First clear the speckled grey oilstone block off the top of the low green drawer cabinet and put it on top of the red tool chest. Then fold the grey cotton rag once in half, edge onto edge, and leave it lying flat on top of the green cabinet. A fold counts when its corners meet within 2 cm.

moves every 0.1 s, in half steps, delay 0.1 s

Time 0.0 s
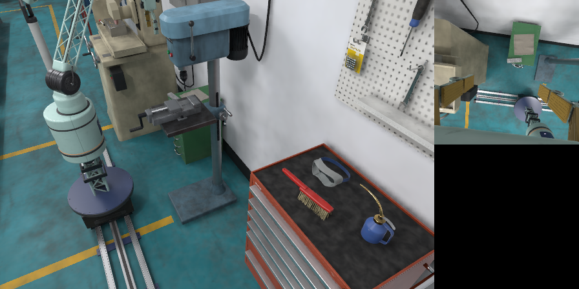C541 R370711828500600500545500411176e316588730

hold
R502504499500502500500
R504512500500504500493
R510524498500508500500
R514534496500514500485
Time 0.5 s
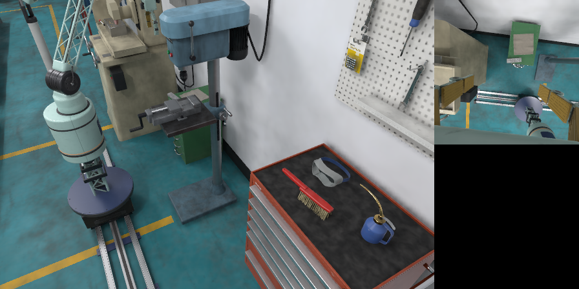C541 R371714828500600500542500409176e317589731

R519546494500518500500
R523558492500522500475
R527572492500526500500
R531580490502530499485
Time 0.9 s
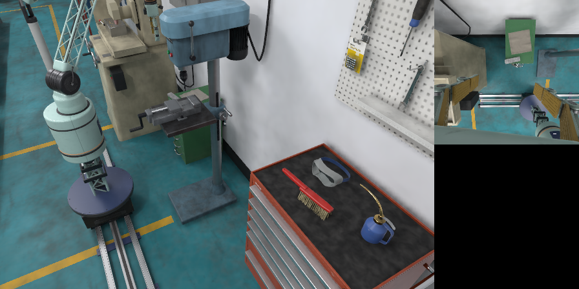C541 R375724826500600499530499404150e320591733

R531584490502532499500
R530588489502534499490
R529588491501534497500
R528592489501534497491
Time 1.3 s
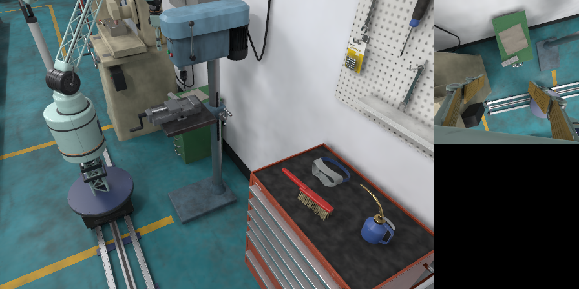C541 R382744824499600499502499400130e328599738

R527592492501532497500
R524590494501532497491
R522592495502534499500
R521592493502534499491
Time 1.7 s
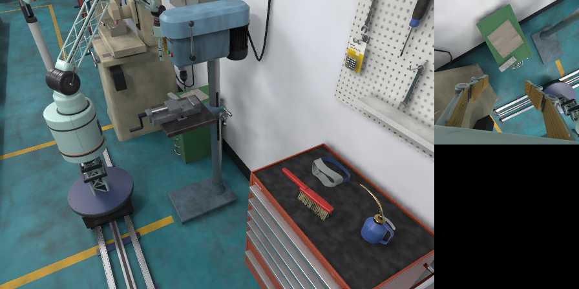C541 R387763822499600499478499403111e335608744

R521594493501532497500
R518592496501532497491
R516592497501534497500
R514594496501534497491
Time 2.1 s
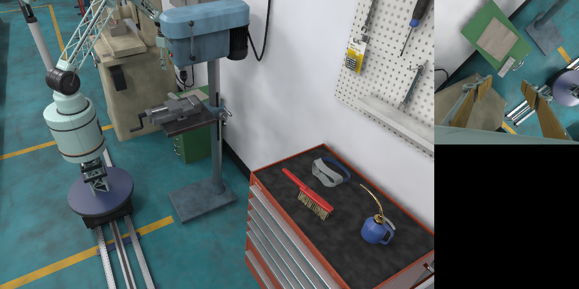C541 R391783821499600499454498411090e342619750

R512594497504532498500
R510594498504532498500
R509594496501534497500
R507594497501534497500
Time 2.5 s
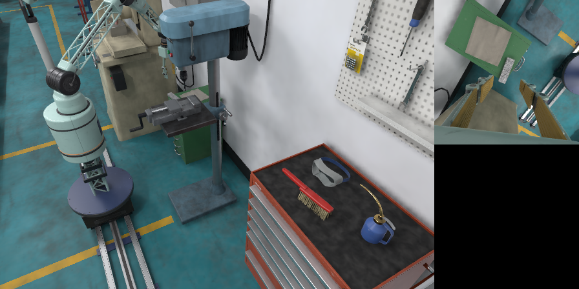C541 R393803820499600499434499425080e348632756

R507588497501528497500
R505580496502520499500
R501566497502512499500
R502554499504506498500
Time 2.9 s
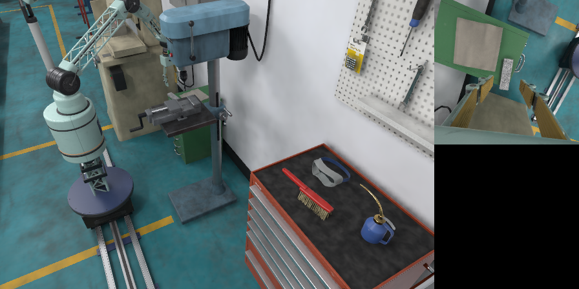C541 R394821820499600499423498437080e352643761

R501540502
R501528502
R500516500
hold
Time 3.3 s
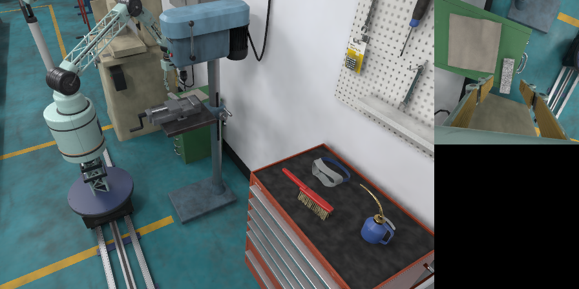C541 R394827820499600500422499437080e354648763

hold
hold
R500502500500500500503
R500506500
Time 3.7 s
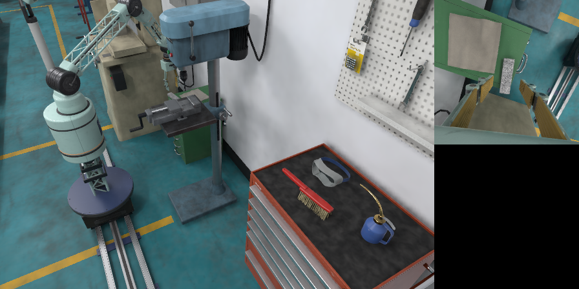C541 R394827820500600500422500437080e354648762

R500510500500500500497
R500518500
R500526500500500500492
R500536500
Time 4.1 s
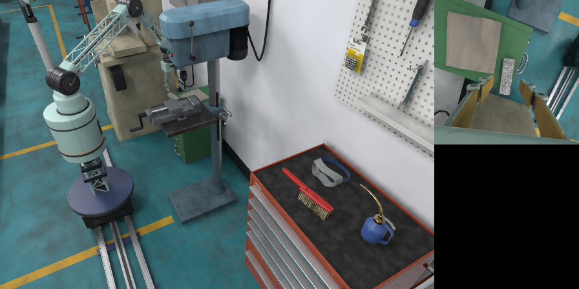C541 R394831820500600500422500437074e354650764

R500540500500500500497
R500542500
R500542500499500498497
R500542500
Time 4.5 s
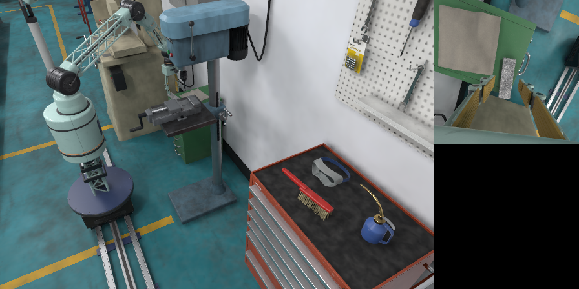C541 R394840820499600499422499437069e356658766

R501540502502500499500
R500536500
R500530500502500499497
R498520501
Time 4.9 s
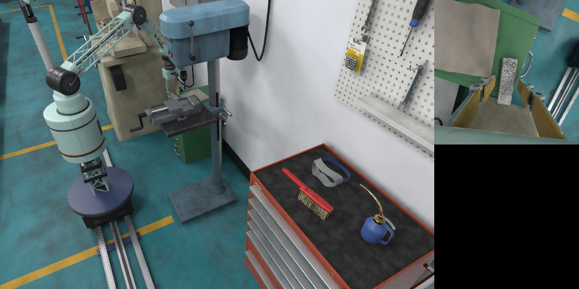C541 R394847820500600499422499437066e357664768

R500514500
hold
hold
R500500500500500500460
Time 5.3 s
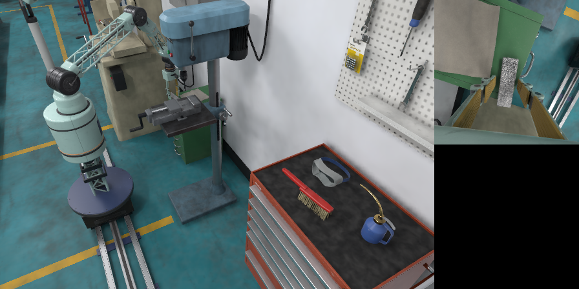C541 R394849820500600500422500437066e357665768

R500500500500500500460
R500500500500500500460
R500500500500500500460
R500500500500500500490
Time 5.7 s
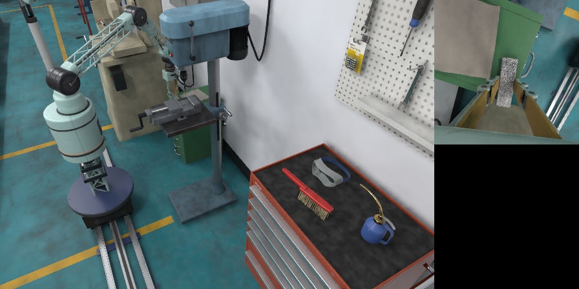C541 R394849820500600499422500437043e357665768

R500500500500500500490
R500500500500500500490
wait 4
R500492500
R500484500
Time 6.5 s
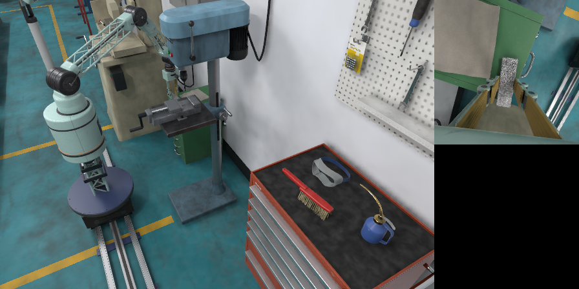C541 R394849820500600499422499437043e357665768

R500472500
R500466500
R500454500
R500444500
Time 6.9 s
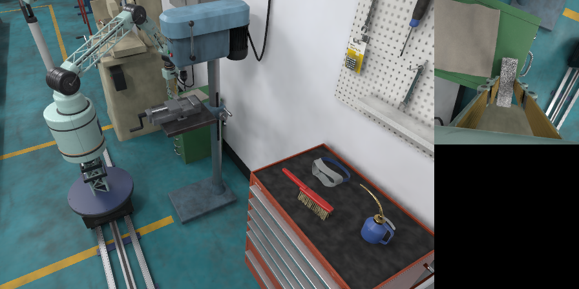C541 R394844820500600500422500437043e356659767

R497434499
R497428497
R497420493
R497414488
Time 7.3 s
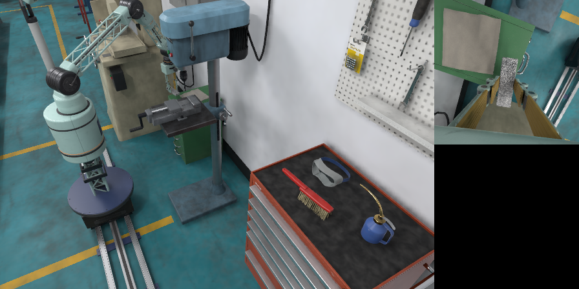C541 R394830820500600500422500437043e353647763

R493410479498502501500
R491408471
R490408463498502501500
R489412457497504503500
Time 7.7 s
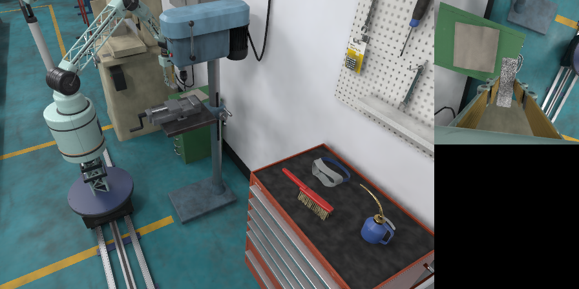C541 R392813816501600501422501438043e350635757

R487416453497504503500
R486418449
R483420444496504502500
R483424439
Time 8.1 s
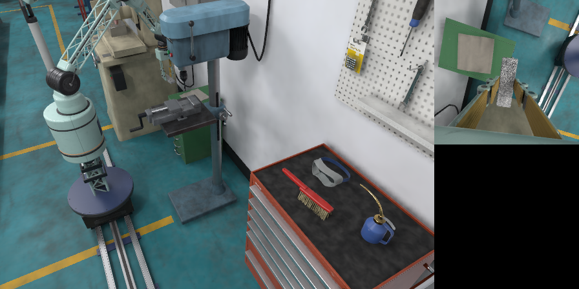C541 R390796806501600501420501440043e346618746

R484428437496504502500
R484430435
R482432431497504503500
R481434429
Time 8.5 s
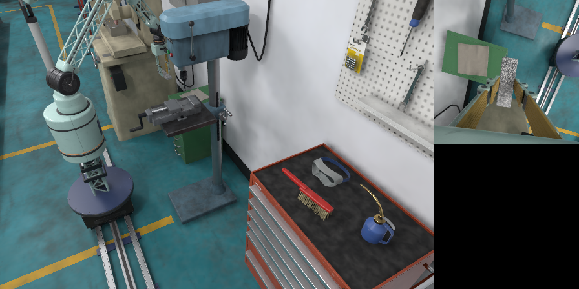C541 R386779791501600501419502442043e339599731

R480436428495504502500
R481438425
R480442423496504502500
R478446422
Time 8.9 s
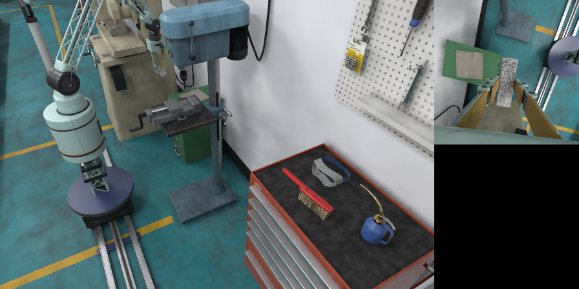C541 R382765776501600501417501444043e333587717

R477448420496504502500
R475452417
R474454415496504502500
R476456414
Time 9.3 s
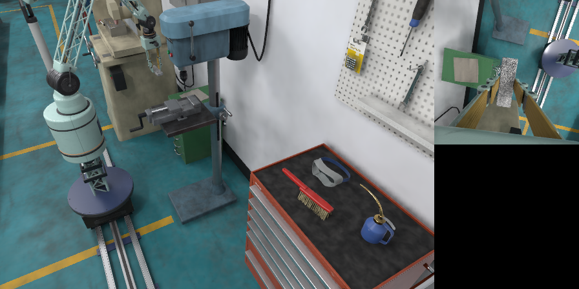C541 R377755759501600501416501446043e325576703

R474456415496504502500
R474460415
R476464414495502502500
R477466411495504502500
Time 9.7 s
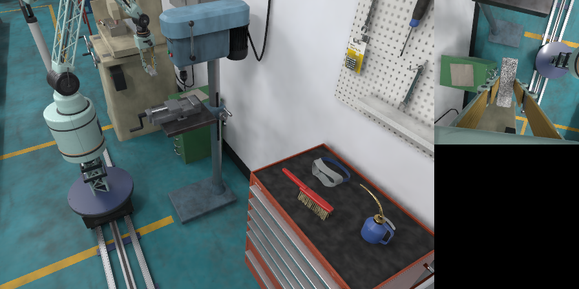C541 R371747741501600501414502448043e317568688

R475468412496504502500
R472470409496504502500
R472474409
R474476409496502502500
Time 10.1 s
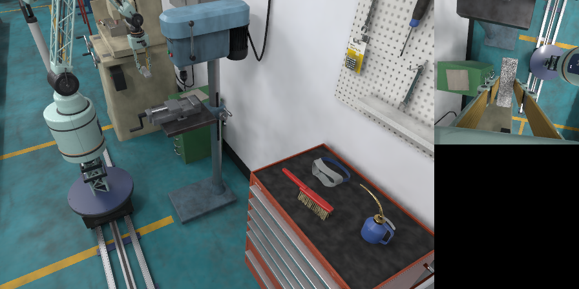C541 R367741725501600501413501451043e310563677

R475480412496504502500
R475482417
R476486423494504501500
R478488429
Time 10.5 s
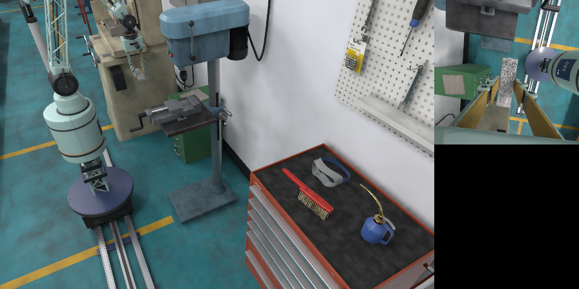C541 R360736704500600502412501452043e299558662

R483492439
R487494447496502502500
R488496455
R490496463
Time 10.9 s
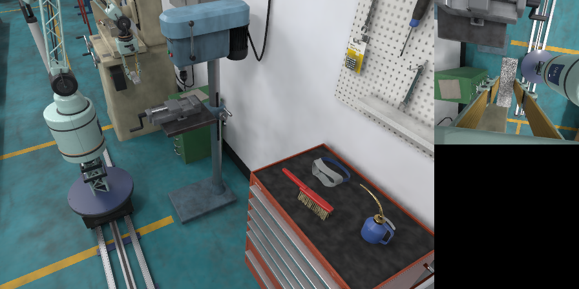C541 R357735693500600501411500454043e295556657

R493498475
R494500483
R498500490
hold
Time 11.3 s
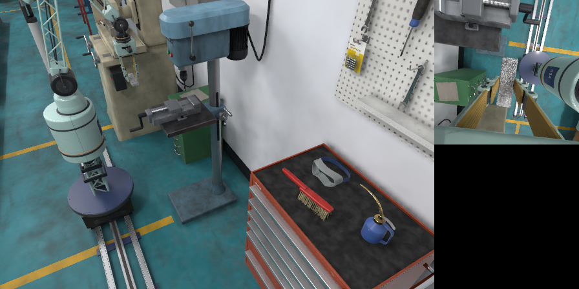C541 R355735686500600500411500454043e292556654

hold
hold
R500498500500502500500
B500498500
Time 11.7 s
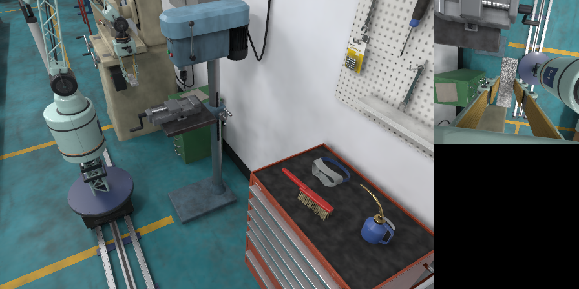C541 R355735686500600499411499454043e292556654

B500495500
B500490500
B500486500
B500482500
